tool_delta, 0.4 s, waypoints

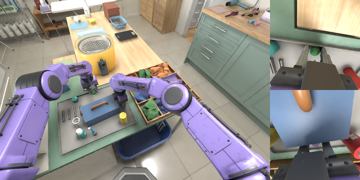R -84 675 420, 0 100 0, -47 0 88, 40. L -289 674 516, 0 100 0, 92 0 39, 38. Base. Head 0 52. Camera 702, 0 79 62, 100 0 0

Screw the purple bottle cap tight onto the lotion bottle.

R500500503 L497500501500500497500 B500500500 E500500
